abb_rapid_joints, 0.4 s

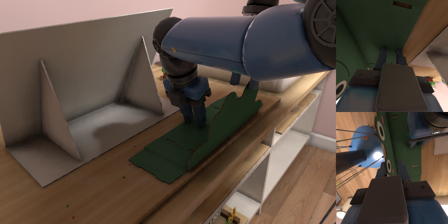R joints -2 -18 129 14 -104 -64, 328 -152 133, 8 24 -97, 95 -32 0, 33. L joints -37 21 64 20 -79 105, 437 -140 30, -11 -33 -94, 95 -32 1, 30. Torso joints 747. Base. Camera 277 388 333, 36 -81 -46, -92 -38 -4
T_ROB_R: MoveAbsJ [-2.4,-18.5,128.5,14.2,-104.2,-64.5], vmax, fine, tool0;
T_ROB_R: g_MoveTo 33.1;
T_ROB_L: MoveAbsJ [-36.5,20.6,64.3,19.5,-78.9,104.8], vmax, fine, tool0;
T_ROB_L: g_MoveTo 29.7;
Set_torso [746.5];
Set_base [0.0,0.0,0.0];

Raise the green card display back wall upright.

T_ROB_R: MoveAbsJ [-2.3,-18.3,128.4,14.2,-104.4,-64.5], vmax, fine, tool0;
T_ROB_R: g_MoveTo 0.3;
T_ROB_L: MoveAbsJ [-36.6,20.6,63.1,19.6,-78.0,104.5], vmax, fine, tool0;
T_ROB_L: g_MoveTo 30.0;
Set_base [0.1,-0.1,0.0];
